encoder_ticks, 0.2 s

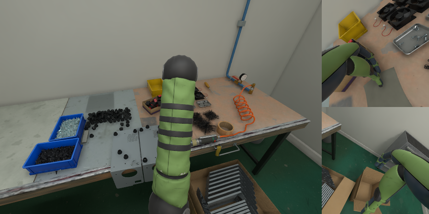R joints -77 27 -47 88 -20 53 40, 561 43 1074, 0 0 -100, 100 0 0, 118, tips 15 -28 141, 23 110 144, 6 110 144. L joints 35 15 -38 103 -16 16 29, 272 823 775, 0 -9 -100, -12 -99 9, 18, tips 15 -21 147, 23 -54 144, 6 -54 144. Torso joints 285. Camera -5 86 1413, 21 77 -60, 96 -27 0
1173,2360,1517,3048,1817,2652,2504,118,15,-28,141,23,110,144,6,110,144,2447,2218,1615,3216,1861,2228,2373,18,15,-21,147,23,-54,144,6,-54,144,285

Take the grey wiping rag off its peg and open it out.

1173,2360,1517,3048,1817,2652,2504,118,15,-28,141,23,110,144,6,110,144,2444,2220,1612,3219,1860,2224,2377,15,15,-20,147,23,-50,144,6,-49,144,285
